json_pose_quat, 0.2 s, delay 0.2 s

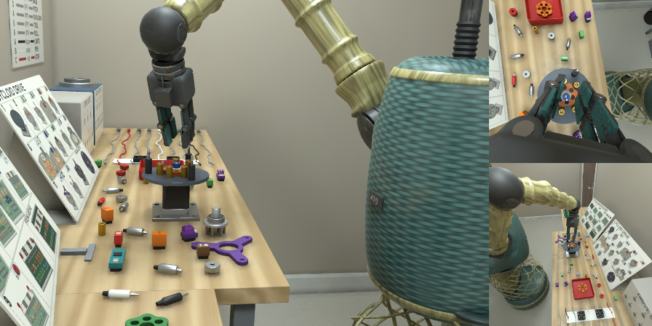R 582 -176 177, -17 -36 -92, -90 45 -1, 28. Camera 668 894 375, -21 -95 -23, -98 20 5
{"arm": {"position": [0.582, -0.176, 0.177], "rotation": [0.172, 0.514, -0.833, 0.113], "gripper": 0.028}}

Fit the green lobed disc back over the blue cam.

{"arm": {"position": [0.582, -0.177, 0.182], "rotation": [0.174, 0.515, -0.832, 0.113]}}
